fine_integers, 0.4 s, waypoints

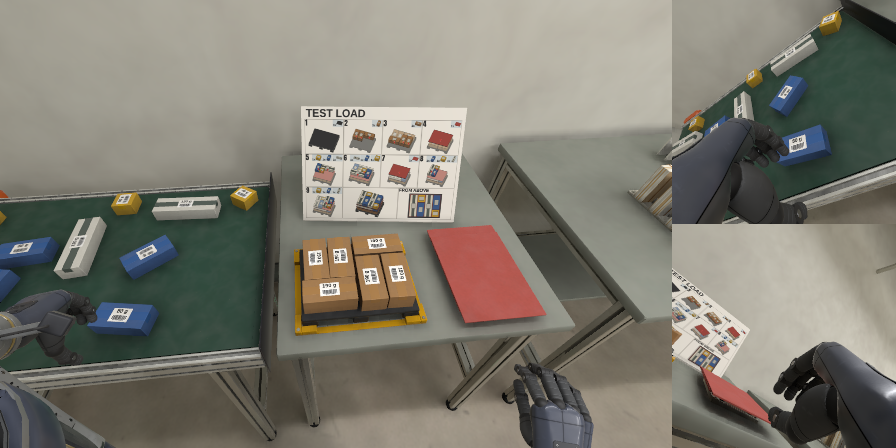R 321 -275 82, 88 -3 -47, 47 -2 88, 15, tips 15 32 124, 21 61 126, 4 62 125, -12 63 122, -27 64 109. L 279 454 137, 0 0 -100, -92 -38 0, 56, tips 15 -11 125, 21 -83 126, 4 -83 125, -12 -83 122, -28 -85 109. Base. Camera 109 11 642, 68 8 -73, 12 -99 0
32075,-27526,8166,15812,15235,9169,1481,1483,3191,12413,2097,6132,12552,408,6212,12501,-1245,6266,12182,-2748,6426,10924,27883,45409,13657,26107,-17400,-26,5647,1465,-1125,12468,2074,-8260,12551,435,-8284,12529,-1245,-8323,12177,-2779,-8525,10935,0,0,0

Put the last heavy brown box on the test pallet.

32138,-27495,8153,15806,15248,9150,1448,1460,3163,12469,2095,6152,12557,409,6220,12498,-1244,6333,12175,-2742,6420,10925,27931,45477,13627,26113,-17396,34,5605,1466,-1129,12471,2071,-8256,12553,434,-8268,12526,-1241,-8319,12179,-2775,-8466,10937,2379,-9998,1981
